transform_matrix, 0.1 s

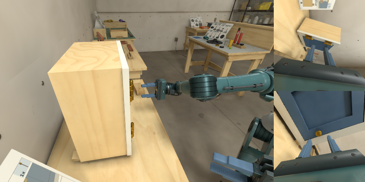R 204 -734 163, 71 -71 -1, -7 -8 99, 52. L 486 -342 243, 8 -99 -10, 5 -10 99, 30. Base. Camera 753 -391 570, -69 -49 -53, -58 82 0
right matrix: 0.701 -0.075 0.709 0.204 0.704 -0.085 -0.705 -0.734 0.113 0.994 -0.007 0.163; gripper: 0.052
left matrix: 0.995 0.052 0.082 0.486 0.087 -0.097 -0.992 -0.342 -0.043 0.994 -0.101 0.243; gripper: 0.030
base: 0.000 0.000 0.000

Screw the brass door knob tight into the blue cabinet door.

right matrix: 0.701 -0.074 0.709 0.204 0.704 -0.084 -0.705 -0.734 0.112 0.994 -0.007 0.161
left matrix: 0.995 0.052 0.081 0.486 0.086 -0.096 -0.992 -0.342 -0.043 0.994 -0.100 0.243
